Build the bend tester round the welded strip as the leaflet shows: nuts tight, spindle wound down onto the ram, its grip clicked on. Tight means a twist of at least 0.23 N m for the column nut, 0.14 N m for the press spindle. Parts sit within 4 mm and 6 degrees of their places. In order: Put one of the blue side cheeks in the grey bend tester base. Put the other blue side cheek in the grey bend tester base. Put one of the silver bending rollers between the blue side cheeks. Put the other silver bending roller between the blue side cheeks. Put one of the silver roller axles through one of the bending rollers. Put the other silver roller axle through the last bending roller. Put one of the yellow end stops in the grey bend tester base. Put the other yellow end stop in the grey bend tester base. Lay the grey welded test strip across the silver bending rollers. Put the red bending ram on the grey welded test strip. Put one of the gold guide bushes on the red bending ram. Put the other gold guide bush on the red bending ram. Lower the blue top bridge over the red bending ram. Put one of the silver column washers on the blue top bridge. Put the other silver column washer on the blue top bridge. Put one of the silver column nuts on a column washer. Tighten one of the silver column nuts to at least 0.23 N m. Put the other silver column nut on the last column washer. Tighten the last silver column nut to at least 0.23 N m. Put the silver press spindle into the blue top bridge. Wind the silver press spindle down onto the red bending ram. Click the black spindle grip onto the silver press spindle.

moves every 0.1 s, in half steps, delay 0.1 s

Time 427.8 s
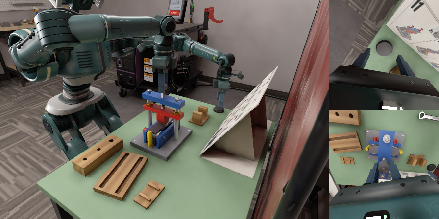C529 R498574421498600501541500591029e434517381 L568619480498600498490498401075e518555539

R500500498500606500500
R500500498500604500500
R500500498500606500500
R500500500500606500500e495474514
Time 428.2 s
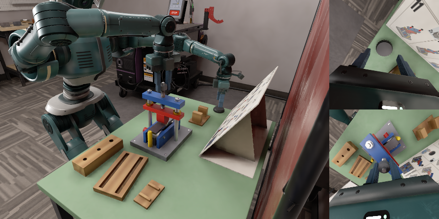C529 R497575420499600502590500543029e433514382 L568620480498600498490498401075e518555539

R500500500500604500500
R500500498500600500500
R500500498500586500500
R500500498500568500500
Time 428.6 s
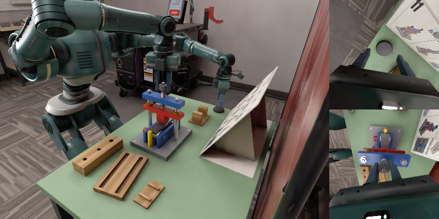C529 R496575421501600502591500458029e432508385 L568620480498600498490498401075e518555539

R500500500500544500500
R500500500500524500500
R500500500500510500500
hold
